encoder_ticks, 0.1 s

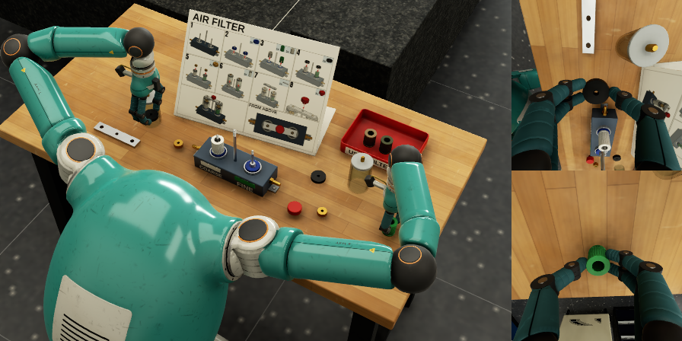R joints 117 111 -88 116 103 -83 30, 420 -420 877, 0 0 -100, 100 0 0, 24, tips 0 -21 145, 12 20 146, -12 21 146. L joints 123 95 -65 132 -62 97 69, 364 245 969, 0 0 -100, 100 0 0, 32, tips 0 26 146, 12 -24 147, -12 -24 146. Torso joints 355. Base. Camera -653 -660 2337, 55 32 -77, 50 -86 0
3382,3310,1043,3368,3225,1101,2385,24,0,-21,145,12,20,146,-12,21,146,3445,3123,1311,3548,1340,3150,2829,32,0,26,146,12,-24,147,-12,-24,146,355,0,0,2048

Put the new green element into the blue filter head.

3389,3312,1054,3365,3233,1084,2384,7,0,-9,141,12,11,144,-12,12,144,3445,3124,1311,3548,1340,3150,2829,18,0,16,143,12,-18,146,-12,-15,143,355,0,0,2048
